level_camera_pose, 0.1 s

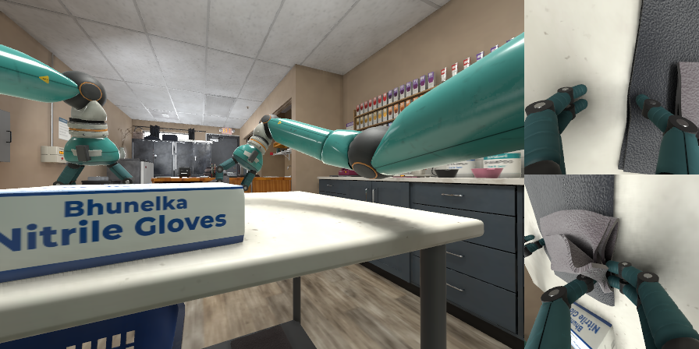R -99 47 480, -53 83 -20, 78 56 27, 5, tips 0 -23 145, 12 0 146, -12 0 145. L -379 57 412, -10 96 28, 94 -1 34, 69, tips 0 44 146, 12 -42 147, -12 -43 147. Head -20 0. Camera 928, 0 0 100, 100 0 0
R475512370447583480578556527005t500500500i500500500m500500500 L405514353490596528594499534069t500500500i500500500m500500500 E500500

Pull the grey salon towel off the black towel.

R477510371447583480578556527000t500510497i500493496m500494497 L405515353490596528594500534068t500499500
